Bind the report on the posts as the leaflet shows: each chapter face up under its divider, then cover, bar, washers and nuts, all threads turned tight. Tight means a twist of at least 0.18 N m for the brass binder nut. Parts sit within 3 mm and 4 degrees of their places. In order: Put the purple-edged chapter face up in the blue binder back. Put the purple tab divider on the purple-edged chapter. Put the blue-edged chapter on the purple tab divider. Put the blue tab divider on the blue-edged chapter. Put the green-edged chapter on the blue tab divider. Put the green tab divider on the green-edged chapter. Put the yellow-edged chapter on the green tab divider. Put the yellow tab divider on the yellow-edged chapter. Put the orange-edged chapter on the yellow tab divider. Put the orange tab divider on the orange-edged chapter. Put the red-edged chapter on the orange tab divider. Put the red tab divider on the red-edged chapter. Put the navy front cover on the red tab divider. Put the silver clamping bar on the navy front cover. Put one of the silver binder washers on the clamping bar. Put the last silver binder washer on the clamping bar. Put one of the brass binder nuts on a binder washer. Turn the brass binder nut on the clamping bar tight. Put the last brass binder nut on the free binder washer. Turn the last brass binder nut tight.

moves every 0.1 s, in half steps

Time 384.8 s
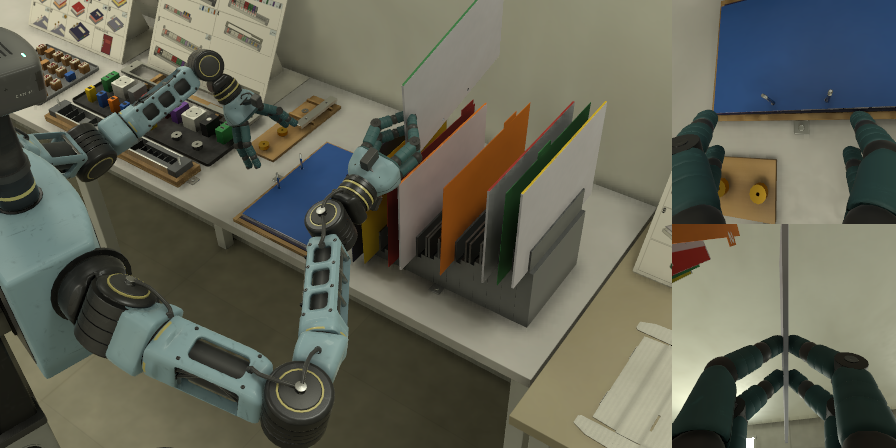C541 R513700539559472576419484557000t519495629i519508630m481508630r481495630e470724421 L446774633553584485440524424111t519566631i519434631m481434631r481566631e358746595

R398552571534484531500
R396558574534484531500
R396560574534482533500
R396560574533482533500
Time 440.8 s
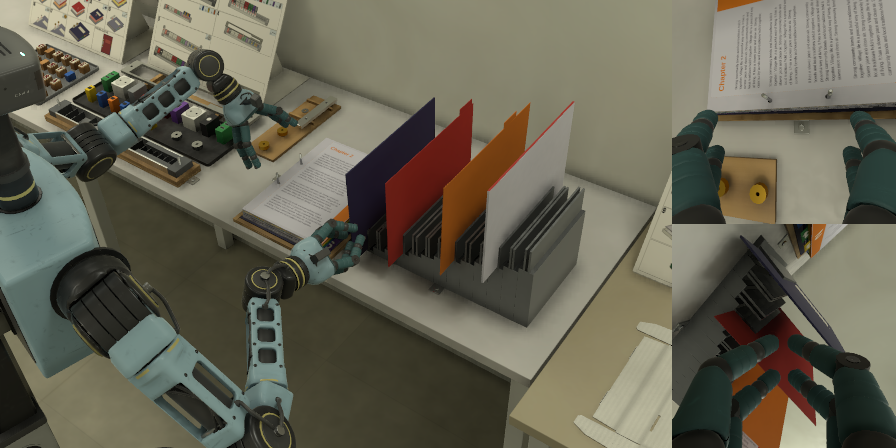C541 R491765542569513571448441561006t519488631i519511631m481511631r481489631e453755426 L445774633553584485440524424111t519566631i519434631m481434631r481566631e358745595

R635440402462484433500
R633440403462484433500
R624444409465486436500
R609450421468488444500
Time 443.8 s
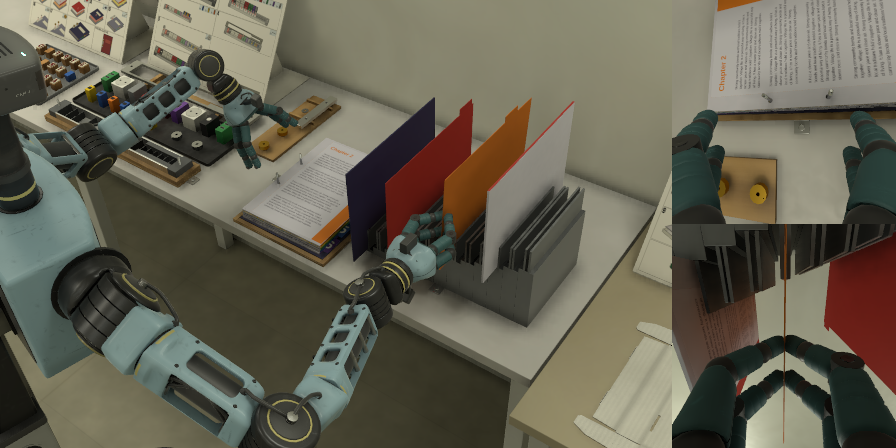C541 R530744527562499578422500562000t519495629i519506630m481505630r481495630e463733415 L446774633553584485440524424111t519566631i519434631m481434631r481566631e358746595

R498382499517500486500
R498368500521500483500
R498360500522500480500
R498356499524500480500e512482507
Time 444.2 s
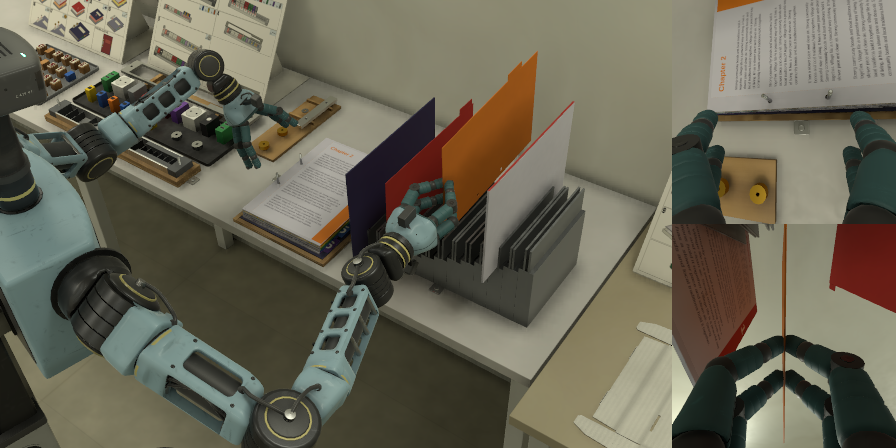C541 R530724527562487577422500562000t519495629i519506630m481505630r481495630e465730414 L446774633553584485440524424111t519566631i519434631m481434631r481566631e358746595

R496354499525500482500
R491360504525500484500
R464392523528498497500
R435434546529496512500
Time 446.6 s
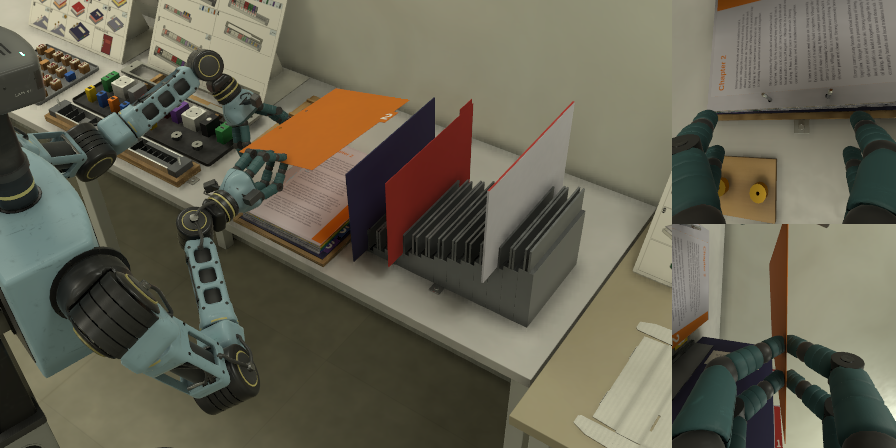C541 R454749581564490576477403507000t519495629i519506630m481506630r481495630e435769466 L445774633553584485440524424111t519566631i519434631m481434631r481566631e358746595

R483624496517492529500e475516479
R489608496514494523500e481510488
R495590497511494520500e488506495
R497574497508496515500e491502498
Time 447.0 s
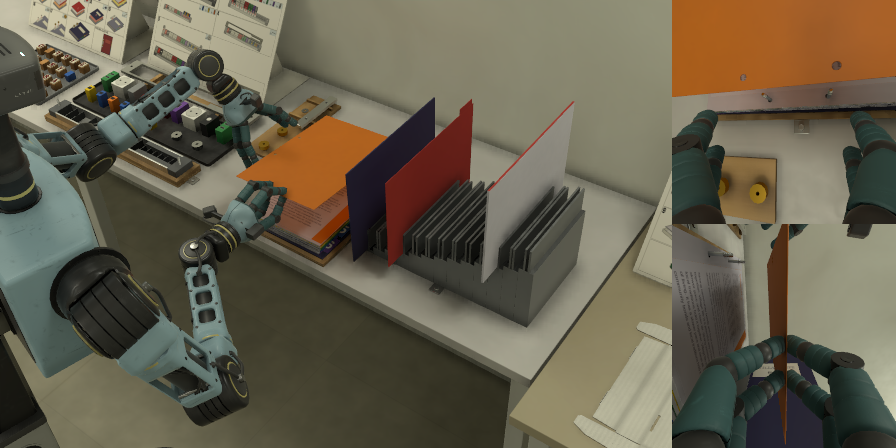C541 R451768581563493578492400497000t519495629i519506630m481506630r481495630e431771463 L445774633553584485440524424111t519566631i519434631m481434631r481566631e358746595

R497548497504498509500e496502499
hold
hold
hold
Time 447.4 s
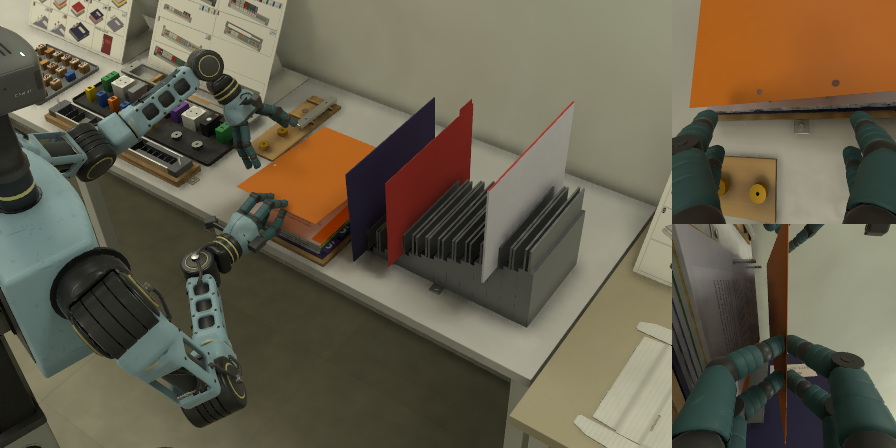C541 R451774581562494578496400495000t519495629i519506630m481506630r481495630e430771463 L445774633553584485440524424111t519566631i519434631m481434631r481566631e358746595

hold
R501504498
R502508500t500520488m500465472
R502512500
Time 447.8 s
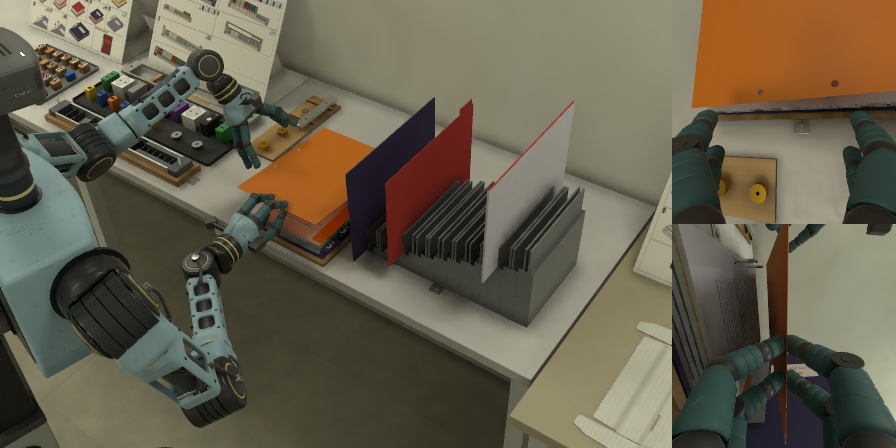C541 R451775581562494578496400496000t519495629i519506630m481506630r481495630e430771463 L445774633553584485440524424111t519566631i519434631m481434631r481566631e358746595

R502512500
R500510498
R500510498
R499512496
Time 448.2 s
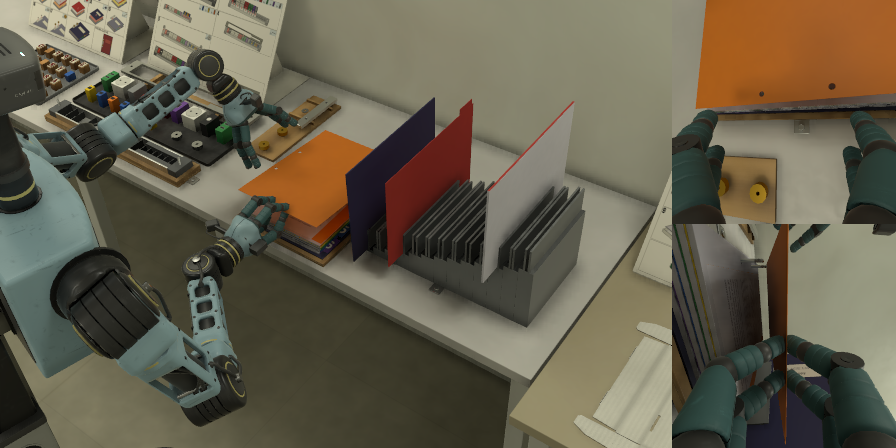C541 R451777582562494578496400496000t519495629i519506630m481506630r481495630e430771464 L445774633553584485440524424111t519566631i519434631m481434631r481566631e358746595

R499514496
R499516496
R500516498500502500500
R500514498499502502500
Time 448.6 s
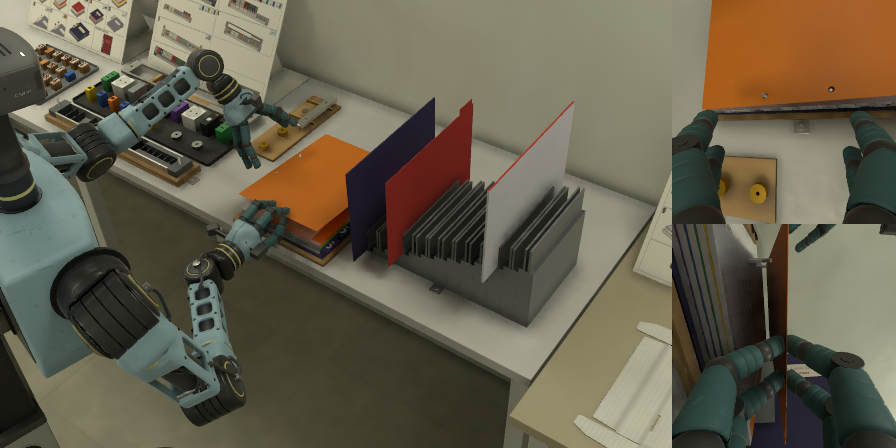C541 R451780582563494578496400496000t519495629i519506630m481506630r481495630e430771464 L445774633553584485440524424111t519566631i519434631m481434631r481566631e358746595

R500510498497500503500
R500506498497500503500
hold
hold
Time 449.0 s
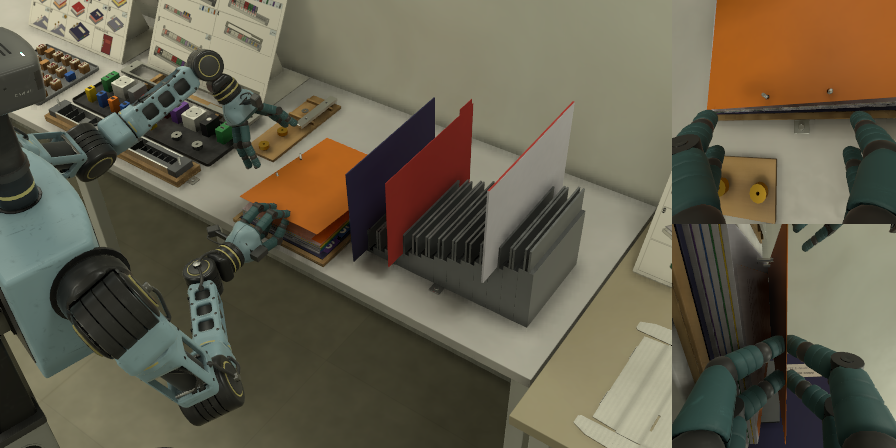C541 R451781582563497578498400498000t519495629i519506630m481506630r481495630e429771464 L445774633553584485440524424111t519566631i519434631m481434631r481566631e358746595

hold
R500496498488500509500t500515492i500471480m500472480r500528481
R501492498478500520500t500505498i500489495m500489495r500510495
R501494498469500526500t500499500i500501500m500501500r500499500
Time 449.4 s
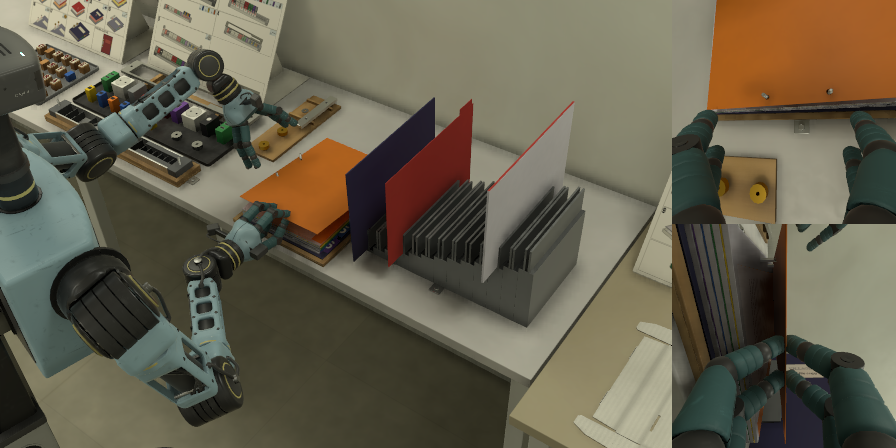C541 R452781582563503578502400503000t519495629i519506630m481506630r481495630e428771464 L445774633553584485440524424111t519566631i519434631m481434631r481566631e358746595

R500498498466500529500t500497500i500503500m500503500r500497500
R500502500466500529500t500497500i500503500m500503500r500497500
R498502499467500526500
R483504481477500518500e500498500
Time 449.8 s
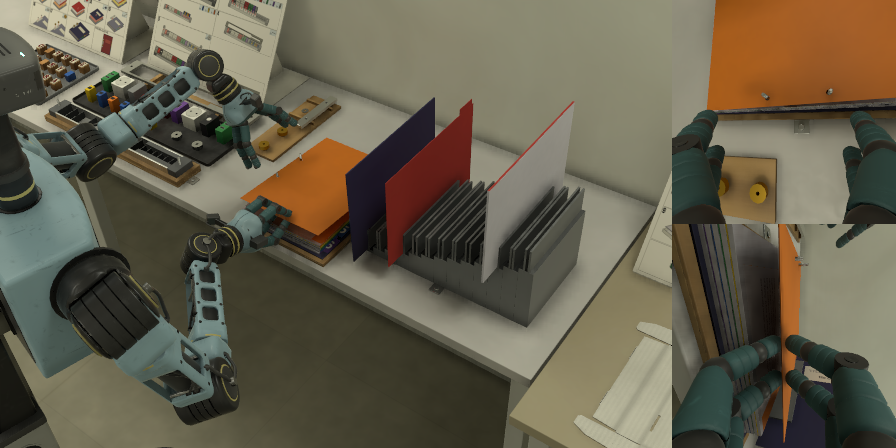C541 R452782582561527575517404521002t519491629i519509631m481509630r481491630e427772465 L445774633553584485440524424111t519566631i519434631m481434631r481566631e358746595

R470504462e499504478
R488496441490498494500
R522482429487496480500t500501500
R560470422482494467500t500499500i500502500m500502500r500498500
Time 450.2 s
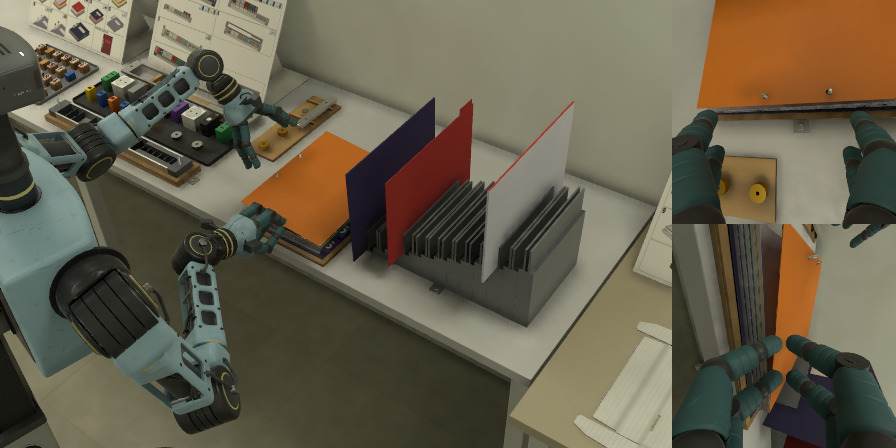C541 R450782574560533573517406529002t519491629i519510631m481510630r481491630e429772459 L445774633553584485440524424111t519566631i519434631m481434631r481566631e358746595

R585460416478492460500t500498501i500503500
R604454410477492454500t500497501m500503500r500497500e585468416
R618446407474490449500t500497502r500498501e594452410
R626444405473490445500t500498501m500502501r500498501e595438406
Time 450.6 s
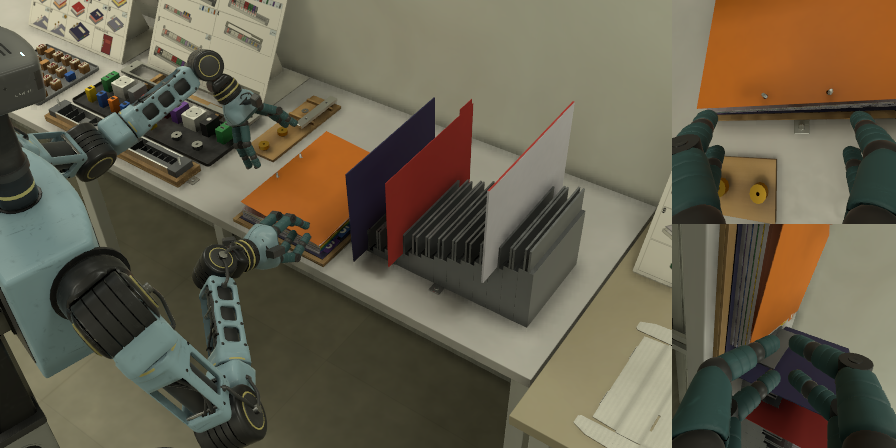C541 R465775561563529572493409542007t519489630i519512631m481512630r481488630e441768445 L445774633553584485440524424111t519566631i519434631m481434631r481566631e358746595

R631442403472490443500e588426403
R631442403472490443500t500499500e578416402
R631442403471492445500e567406402
R630442406471492445500e554400407
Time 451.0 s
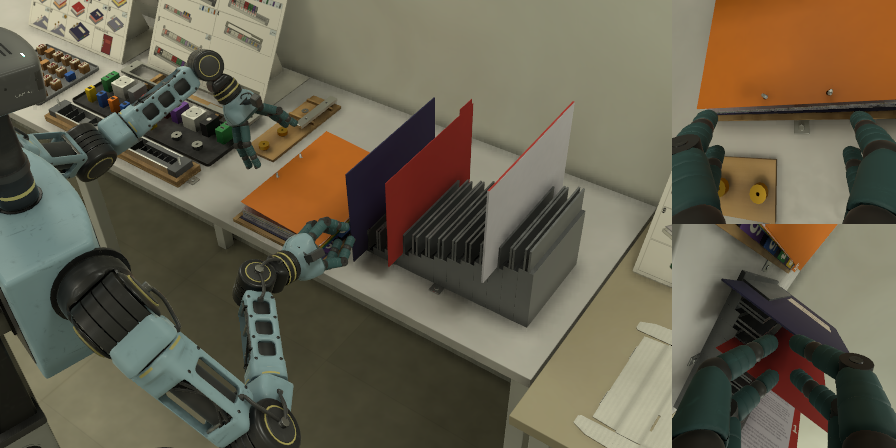C541 R486766545566520572464424554009t519487631i519512631m481513631r481487631e455755429 L445774633553584485440524424111t519566631i519434631m481434631r481566631e358746595

R628442406471490445500e542396410
R628442406471490445500e529398415
R629444404471490445500e517402424
R629442404473490445500e507408435
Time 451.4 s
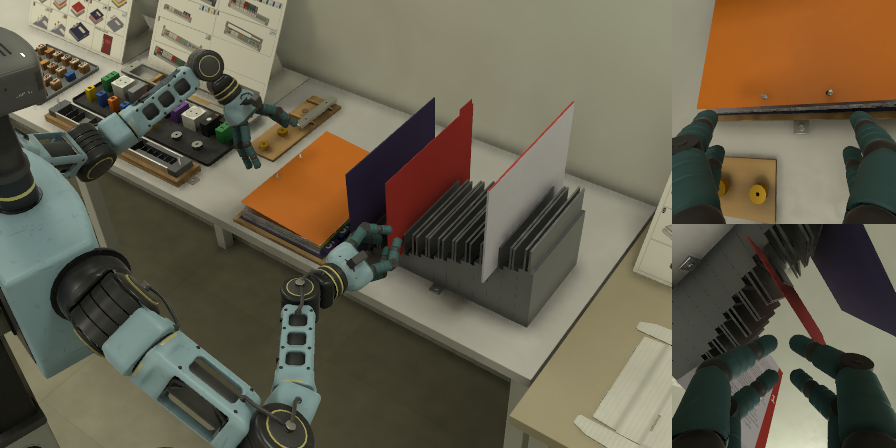C541 R507757530567512573441449562009t519487631i519512631m481513631r481487631e460738414 L445774633553584485440524424111t519566631i519434631m481434631r481566631e358746595

R627444404473490445500
R628444406471490447500
R624446407471490447500
R612450418474492453500
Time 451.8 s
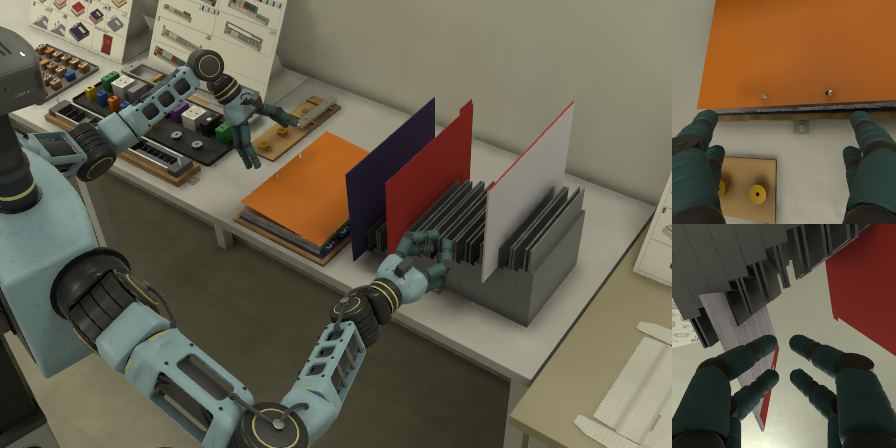C541 R528747515564503576426479563009t519487631i519513631m481513631r481487631e460726406 L446774633553584485440524424111t519566631i519434631m481434631r481566631e358745595

R590462429479494462500
R559476453484496475500
hold
R510496489497500495500
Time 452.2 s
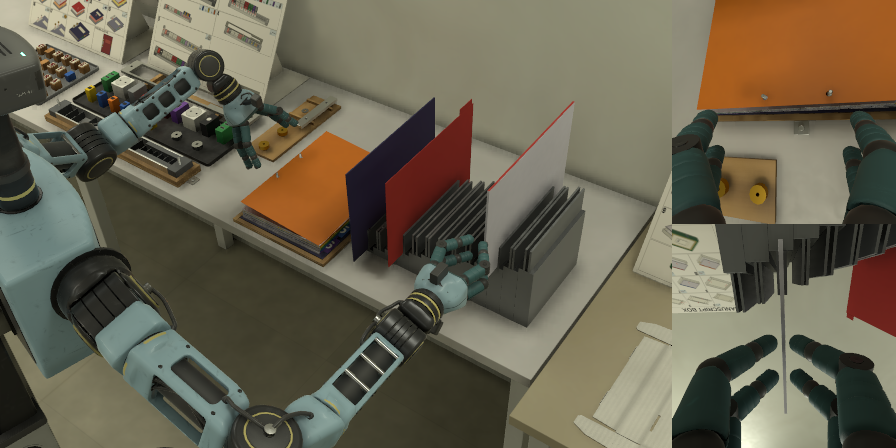C541 R540742506562500579421499562009t519487631i519513631m481513631r481487631e459725404 L446774633553584485440524424111t519566631i519434631m481434631r481566631e358745595

hold
hold
hold
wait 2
R496498501
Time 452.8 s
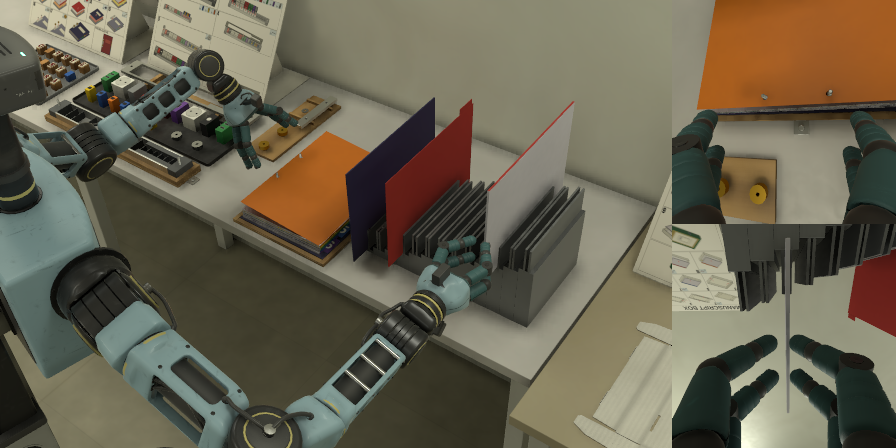C541 R541742505562500578422500562009t519487631i519513631m481513631r481487631e459725404 L446774633553584485440524424111t519566631i519434631m481434631r481566631e358745595

R495498503
hold
R494498501
hold
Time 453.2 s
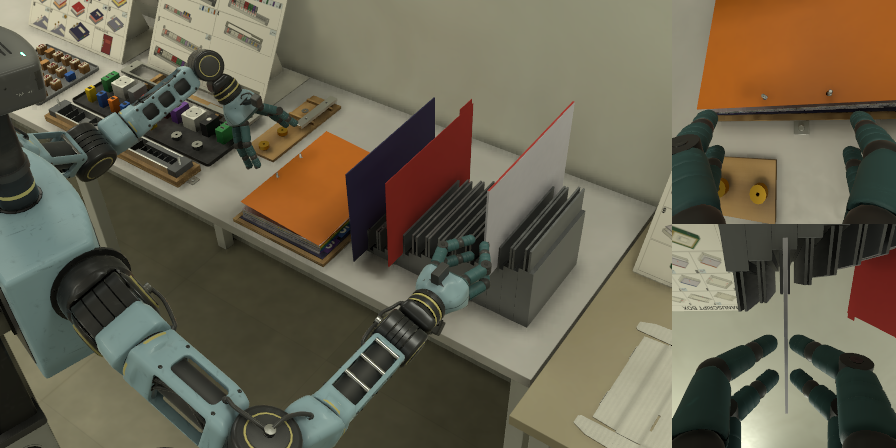C541 R540742506562500578422499562009t519487631i519513631m481513631r481487631e459725405 L446774633553584485440524424111t519566631i519434631m481434631r481566631e358745595

hold
hold
R505498511
R513498522
R521498530
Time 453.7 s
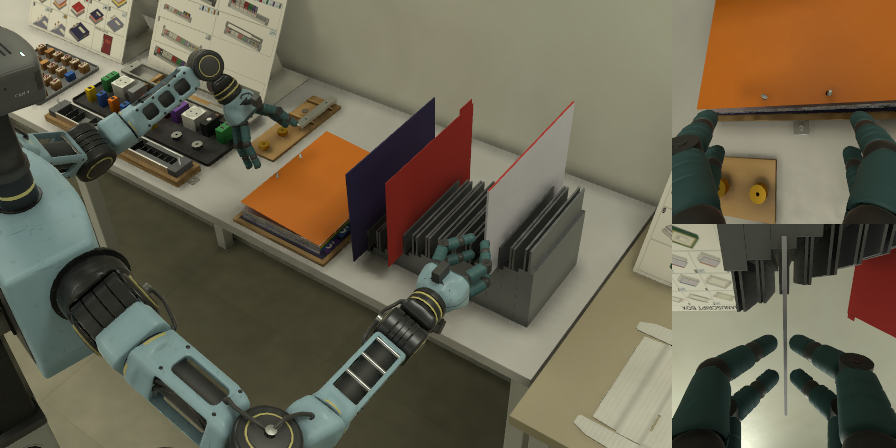C541 R541742507562500578422500562009t519487631i519513631m481513631r481487631e459727406 L445773633553584485440524424111t519566631i519434631m481434631r481566631e358745595

R522498532
R522498532
R521498528
R513498522
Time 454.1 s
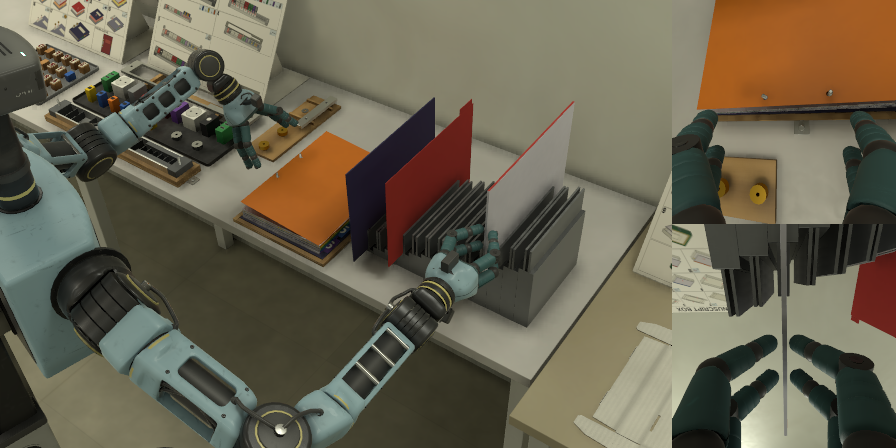C541 R545742513562500578422500562009t519487631i519513631m481513631r481487631e461733411 L446774633553584485440524424111t519566631i519434631m481434631r481566631e358745595

hold
hold
Rt500505500i500496501m500494500r500505500
hold
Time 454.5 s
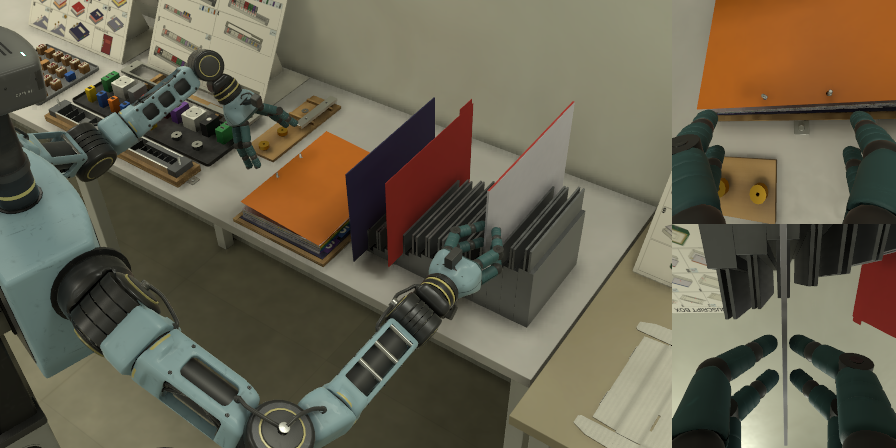C541 R546742514562500578422500562008t519488631i519512631m481513631r481488631e462734413 L446774633553584485440524424111t519566631i519434631m481434631r481566631e358745595

Rt500505500i500496500m500494500r500505500
Rt500505500i500494500m500494500r500505500
Rt500505497i500492496m500491496r500508496
Rt500515492i500477487m500476486r500523487
Rt500523484i500465474m500465473r500535474
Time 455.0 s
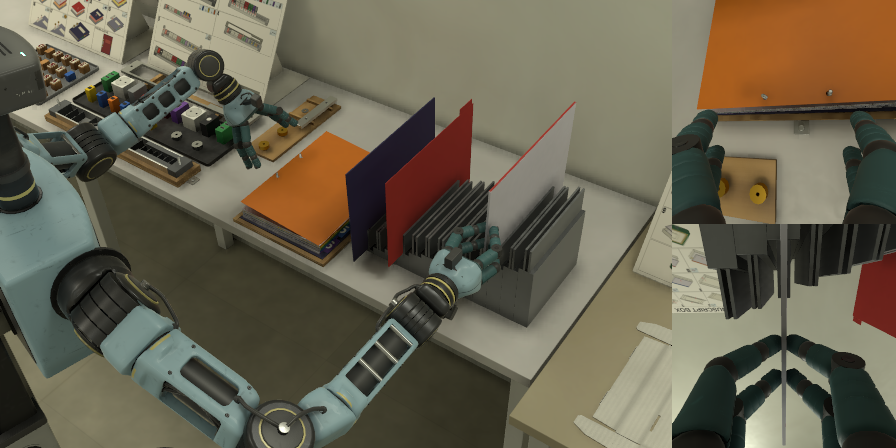C541 R546742514562500578422500562000t519493630i519507631m481507631r481492631e462734413 L446774633553584485440524424111t519566631i519434631m481434631r481566631e358745595

R498498499t500525483i500463471m500463470r500537471
R498494499t500524484i500464472
R498474499m500464471
R498450499502500500500e515458492
R498420499509500494500e511468493
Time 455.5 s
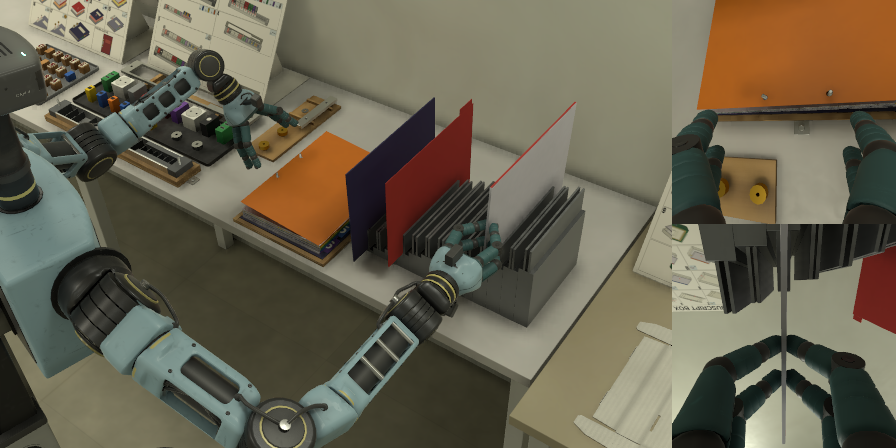C541 R547740514562500579421499562000t519494630i519507630m481506631r481493631e463731413 L446774633553584485440524424111t519566631i519434631m481434631r481566631e358745595

R498398499516502488500e502496500
R496378501524500480500e495532514
R495362503531500474500e490568535
R497356503535500473500e480612571
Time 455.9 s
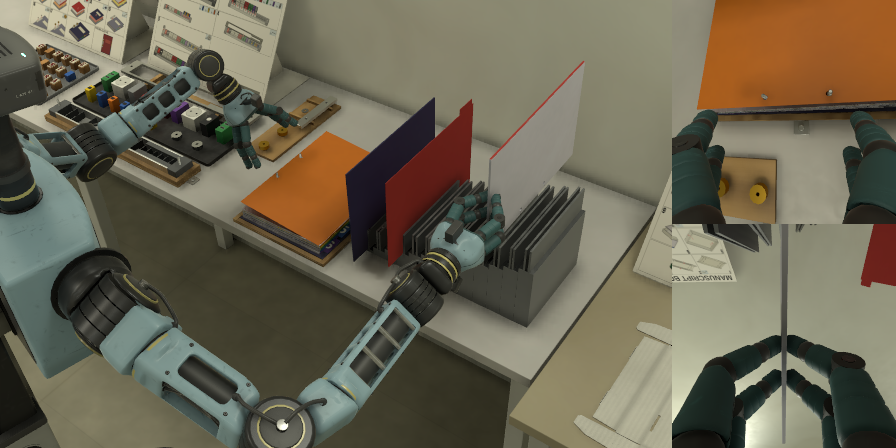C541 R547722514561487578421500562000t519494629i519507630m481506631r481493631e463732413 L446773633553584485440524424111t519566631i519434631m481434631r481566631e358746595

R496356499535502473500e481618595
R484366504538502479500
R463376519539498483500e501544566
R430416545538492497500e516480508
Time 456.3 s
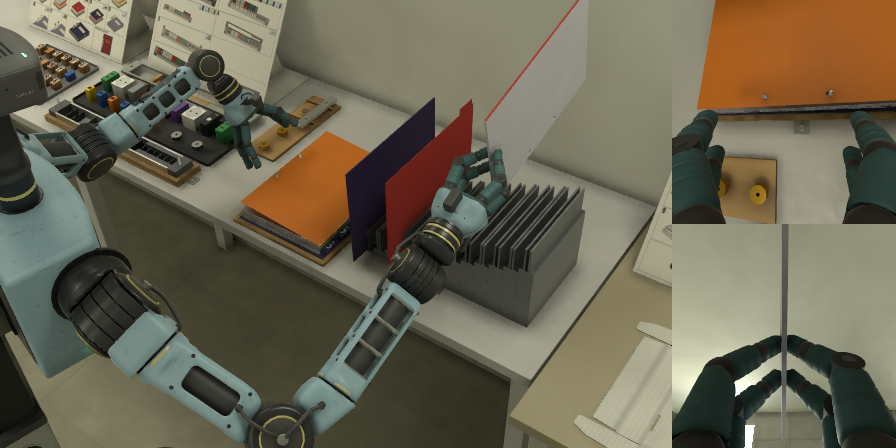C541 R546700515558465573421497561000t519494629i519507630m481506631r481493631e461745425 L446774633552584485440524424111t519566631i519434631m481434631r481566631e358746595

R404466566536488512500e520456481
R388510576528486524500
R385534580526484531500t500523486
R384538583524482531500
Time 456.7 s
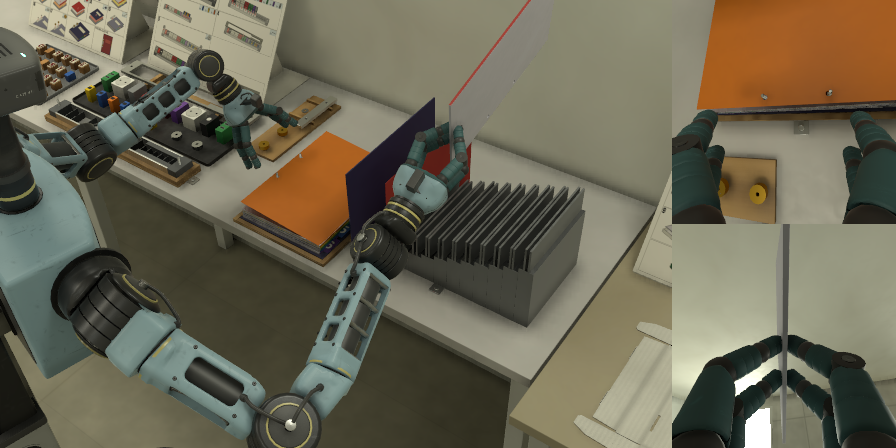C541 R530697526557457570418479554000t519494629i519507630m481506631r481493630e464739422 L446773633553584485440524424111t519566631i519434631m481434631r481566631e358746595

R382538585526480531500
R382536583526480531500e485556559
R382536583525480529500e479560569
R384534583525480529500
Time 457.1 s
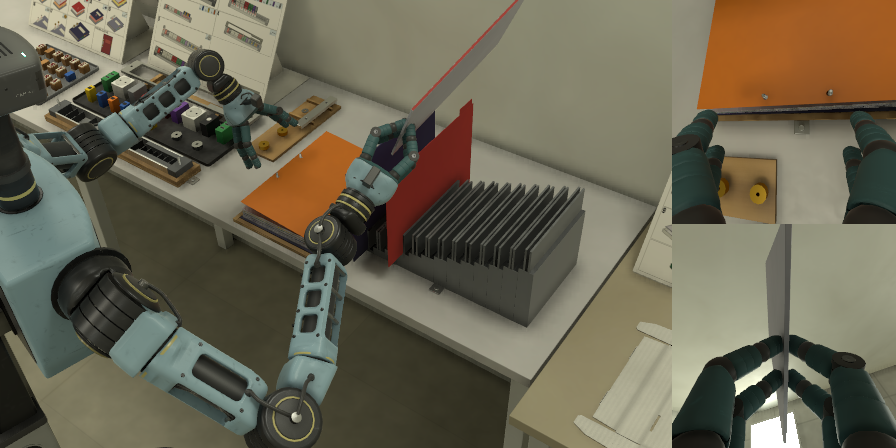C541 R511704540558458570419457541000t519494629i519507630m481506631r481493630e462747430 L446774633553584485440524424111t519566631i519434631m481434631r481566631e358746595

R384534583525480529500
R384534583526480531500t500522487m500463470
R382534583525480529500e445566589
R381536581525480529500e439560588
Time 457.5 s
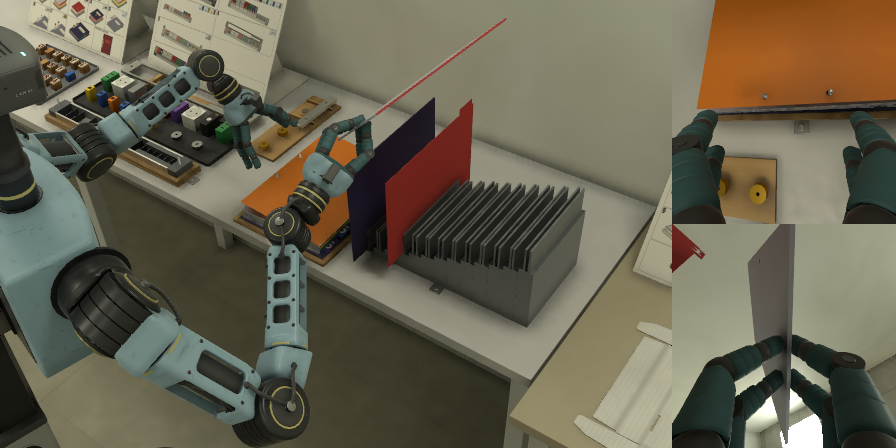C541 R493710554558459571425439525000t519494629i519508631m481507631r481494630e455758443 L446774633553584485440524424111t519566631i519434631m481434631r481566631e358745595

R383536581525482529500e432552588
R385540580525480529500e426546585
R387546578526480531500t500520489i500462470m500462468r500534474e422538578
R394562572526480531500e424532563
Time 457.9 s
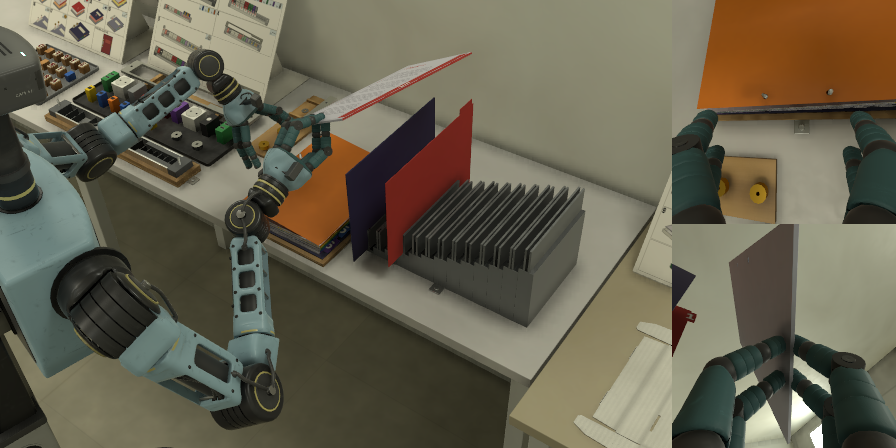C541 R475717568558459571436424508000t519495628i519508631m481508632r481495629e444766457 L445774633553584485440524424111t519566631i519434631m481434631r481566631e358746595

R404580562526480531500e431524549
R419600548523482527500e447518529
R434616536522482526500e465510516
R448628525522484524500e478506509
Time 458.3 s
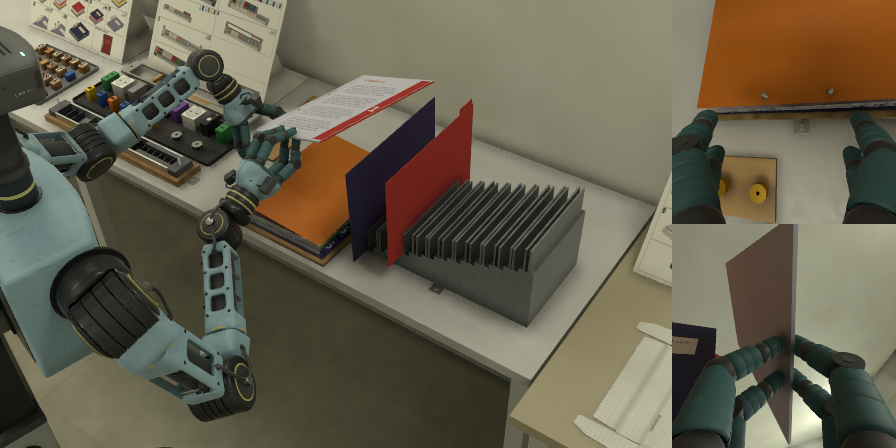C541 R460732578558459571450414492000t519495628i519508631m481508632r481495629e433770463 L445774633553584485440524424111t519566631i519434631m481434631r481566631e358746595

R459636516520484524500m500461466r500533475e486502511
R462638513520484524500
R465636510520484522500
R473622508517486521500
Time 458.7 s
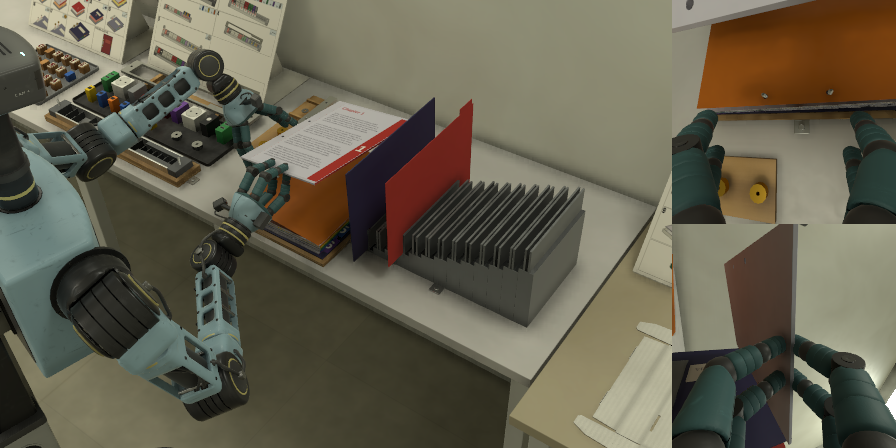C541 R454755581557459571463410478000t519495628i519508631m481508632r481495629e431770466 L445774633553584485440524424111t519566631i519434631m481434631r481566631e358746595

R481604505514488517500
R490586502511490514500
R494570499509492512500t500519490i500461468m500460466r500532476
R498546499
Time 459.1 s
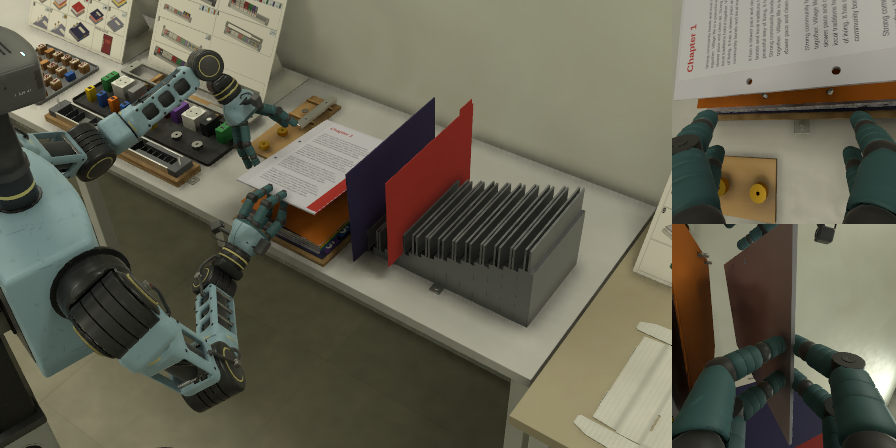C541 R452771582557459572473409470000t519495628i519508631m481508632r481495629e429769470 L445774633553584485440524424111t519566631i519434631m481434631r481566631e358746595

hold
R499506496502500501500
hold
hold
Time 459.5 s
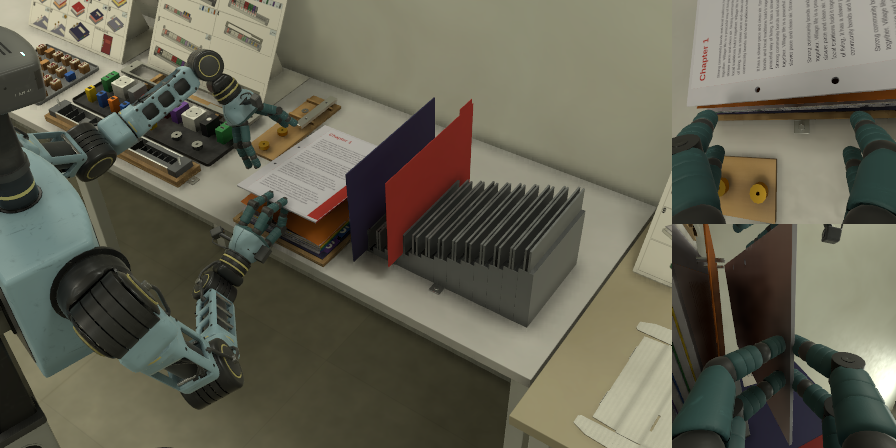C541 R451774582557460572475408468000t518495629i519508631m481508632r481495629e428769471 L445774633553584485440524424111t519566631i519434631m481434631r481566631e358746595

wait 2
Rt500518491m500460465r500532478
R501498496
R503498495
R503498495503500497500i500461466m500460464
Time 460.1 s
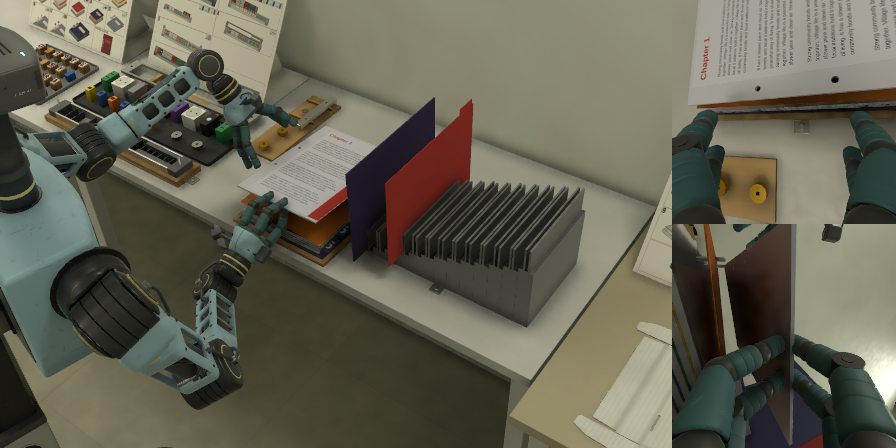C541 R452774582557460572476408468000t518495629i519508631m481508632r481495629e428769471 L445774633553584485440524424111t519566631i519434631m481434631r481566631e358746595

hold
hold
hold
R498498500499500502500
R497502503497502503500
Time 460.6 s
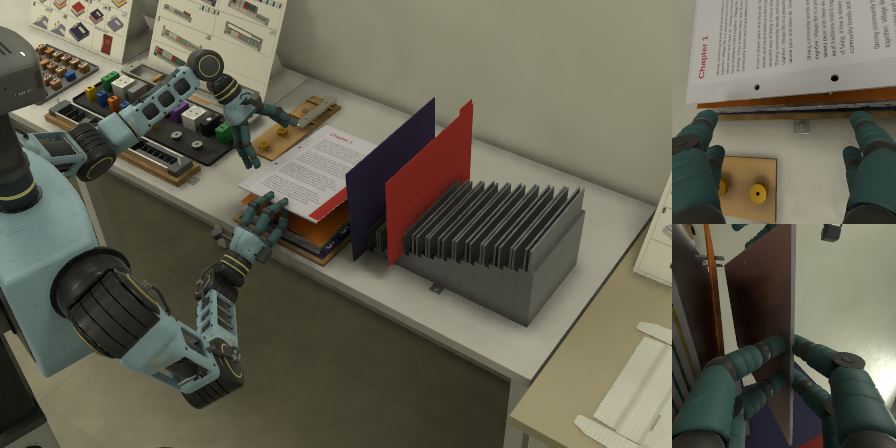C541 R452774582557460572475409468000t518495629i519508631m481508632r481495629e429769471 L445774633553584485440524424111t519566631i519434631m481434631r481566631e358746595

R497506503497502503500
R496508501499500502500
R498508499493500506500
R500508498488500511500m500459463r500531479
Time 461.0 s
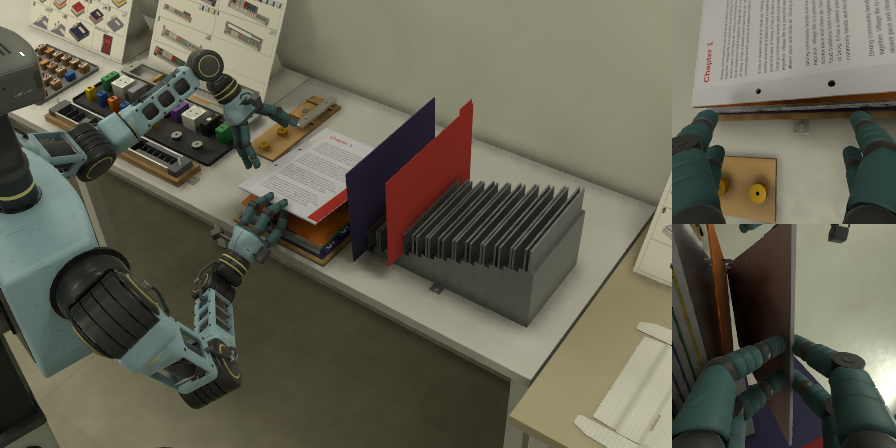C541 R451776582558463572478407471000t518495629i519508631m481508632r481495629e428769471 L445774633553584485440524424111t519566631i519434631m481434631r481566631e358745595

R500510498483500514500
R499514496479500515500
R501514496477500518500
R499516496474500520500
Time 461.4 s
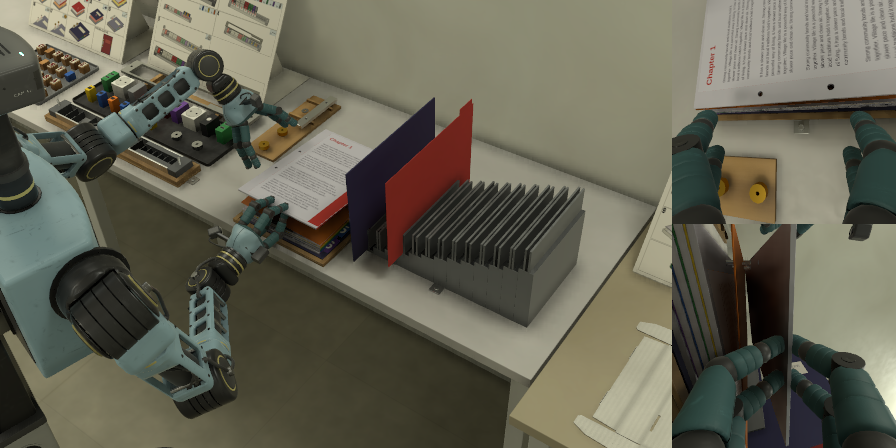C541 R451778582561477576486403482000t518495629i519508631m481507631r481494630e426771467 L445774633553584485440524424111t519566631i519434631m481434631r481566631e358745595

R499512496474500520500t500518491i500461466m500460463r500533477
R500510498475500518500
R500506498482500512500
hold
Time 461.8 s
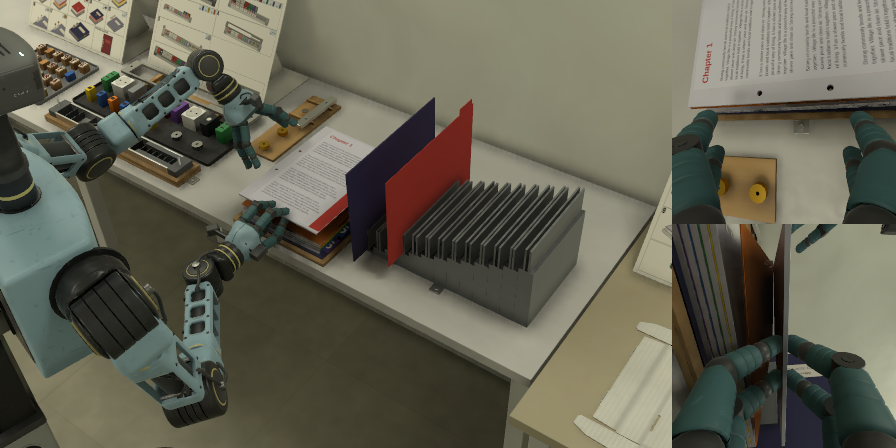C541 R451781582563495578498400495000t519493630i519507630m481506630r481493631e422773464 L445774633553584485440524424111t519566631i519434631m481434631r481566631e358745595

hold
hold
hold
R501496498510500491500i500463468m500462465r500535475
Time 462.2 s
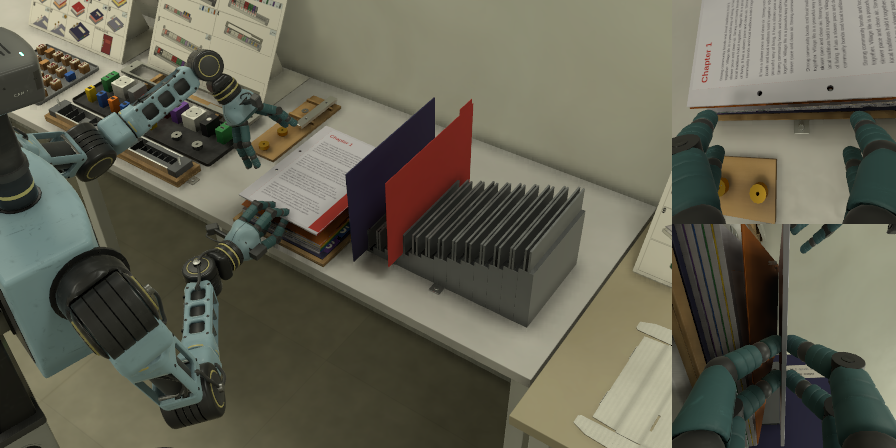C541 R451781582563497578499400497000t519493630i519507630m481506630r481493631e422773463 L445774633553584485440524424111t519566631i519434631m481434631r481566631e358745595

R501492498519500485500
R502488500527500477500
R502482501531500474500
R500478502531500474500
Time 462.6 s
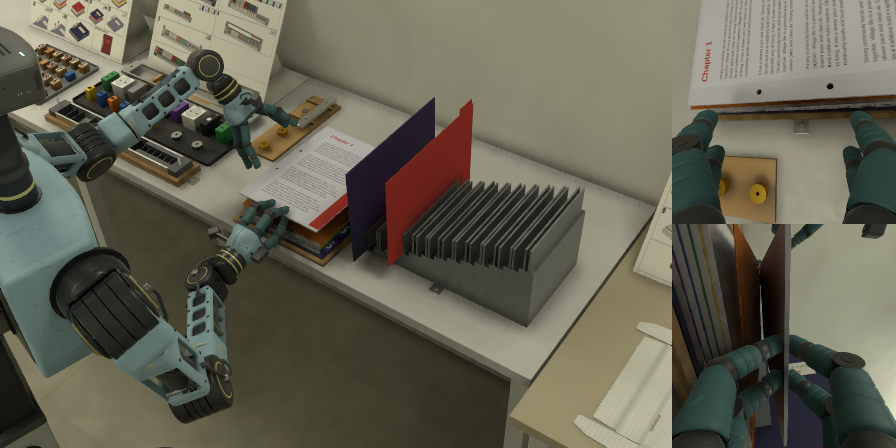C541 R451779582562480576488402484000t519493630i519507630m481506630r481493630e425772466 L445774633553584485440524424111t519566631i519434631m481434631r481566631e358745595

R500474500531500474500
R500472500526500480500
R500472498519500485500
R499478496512500491500
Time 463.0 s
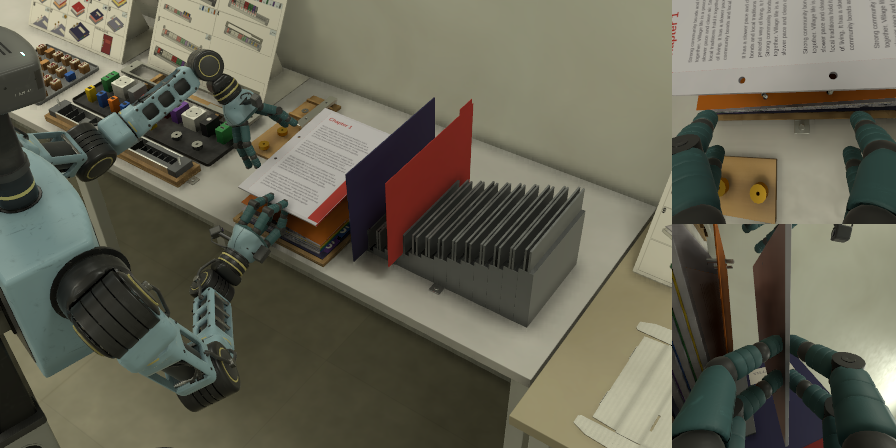C541 R451775582559464573478407472000t518493630i519507630m481507631r481493630e427770470 L445774633553584485440524424111t519566631i519434631m481434631r481566631e358746595

hold
hold
hold
hold
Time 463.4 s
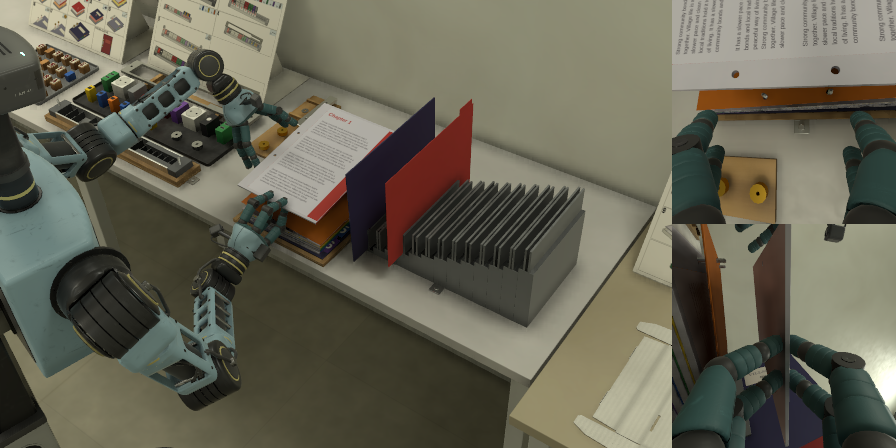C541 R451774582558462572477407470000t518493630i519507630m481507631r481493630e427770470 L445774633553584485440524424111t519566631i519434631m481434631r481566631e358746595

R499498496491500506500
R499498496481500515500
R499498494472500521500
R497498495470498521500
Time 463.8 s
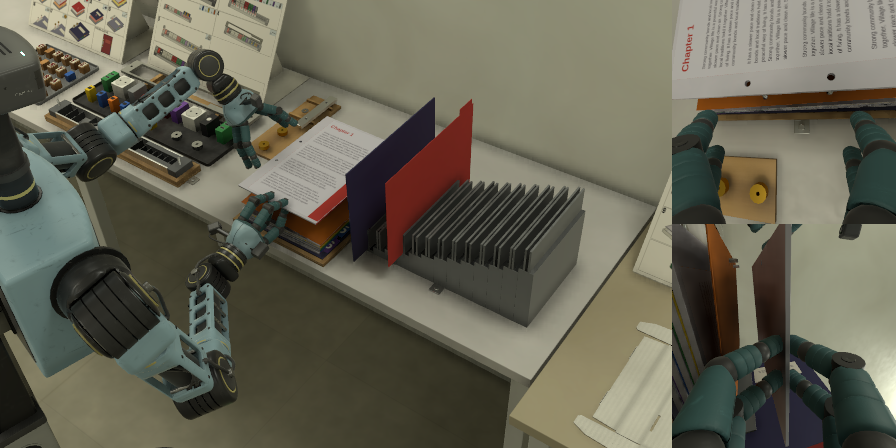C541 R451774582561476575485403481000t518493630i519507630m481507631r481493630e426771467 L445774633553584485440524424111t519566631i519434631m481434631r481566631e358746595

R497500495479498515500
R497504497
R499506496
R500510498
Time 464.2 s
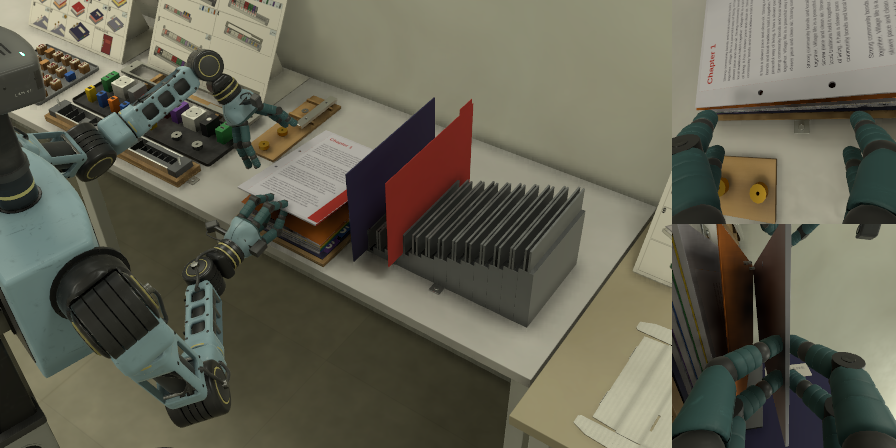C541 R451776582562485577491401488000t518493630i519507630m481507631r481493630e424772464 L445774633553584485440524424111t519566631i519434631m481434631r481566631e358745595

R499512496
R500514498
R500516498500500500500
R500518498498500500500
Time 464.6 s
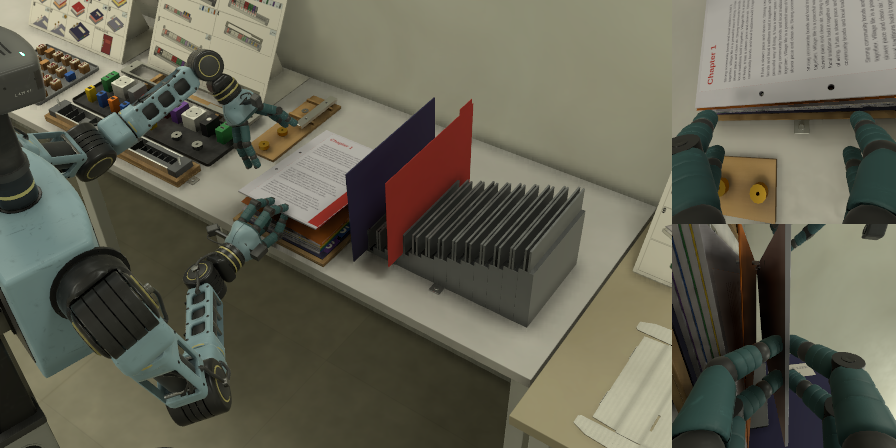C541 R451778582562485577491401488000t518493630i519507630m481506631r481493630e424772464 L445774633553584485440524424111t519566631i519434631m481434631r481566631e358746595

R499514496491500506500
R499512496486500511500
hold
R500504498493500506500
